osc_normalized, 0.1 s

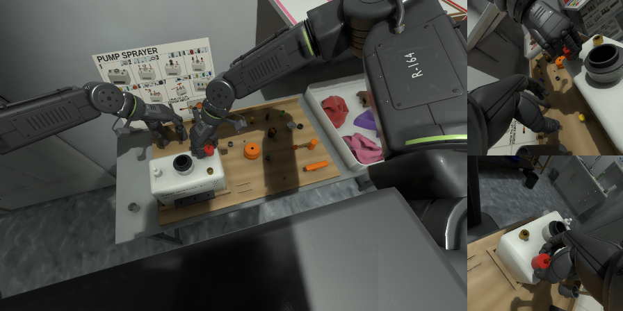R 419 -21 185, 4 -15 -99, -27 95 -15, 23, tips 13 22 104, 21 57 105, 6 58 105, -8 35 48, -18 34 44. L 510 88 192, 0 0 -100, -18 98 0, 49, tips 12 -8 104, 20 -69 105, 5 -70 105, -8 -34 55, -18 -33 50. Base. Head -15 61. Camera 117 -16 681, 46 -13 -88, -26 -97 0

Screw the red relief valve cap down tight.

[0.000, 0.000, 0.000, -0.004, -0.003, -0.137, 0.79, 0.000, 0.000, 0.000, 0.000, 0.000, 0.000, 0.000, 0.000, 0.000, 0.001, 0.006, -0.007, 0.000, 0.000, 0.000, 0.000, 0.000, 0.000, 0.000, 0.000, 0.000, -0.22, 0.000, 0.000, 0.000, 0.000, 0.000, 0.000, 0.000, 0.000, 0.000, 0.000, 0.000, 0.000, 0.000, 0.000, 0.000, 0.000, 0.000, 0.000, 0.000, 0.000]
